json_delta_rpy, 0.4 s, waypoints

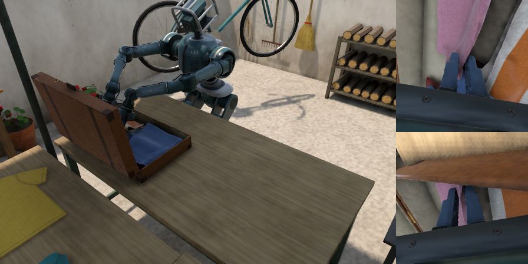R 706 -132 47, 60 3 -80, -80 -4 -60, 12. L 696 44 61, 58 4 -81, -81 -5 -58, 12. Base. Camera 1417 1344 1013, -59 -58 -56, -69 72 -2

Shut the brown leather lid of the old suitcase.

{"right": {"position": {"x": -27.1, "y": -4.3, "z": 46.4}, "rotation": {"roll": 0.0, "pitch": 3.8, "yaw": 0.0}, "grip": 0.23}, "left": {"position": {"x": -23.5, "y": -7.3, "z": 42.9}, "rotation": {"roll": 0.0, "pitch": 3.6, "yaw": -0.4}, "grip": 0.22}, "base": {"forward": 0.0, "left": 0.1, "turn_left": 0.0}}
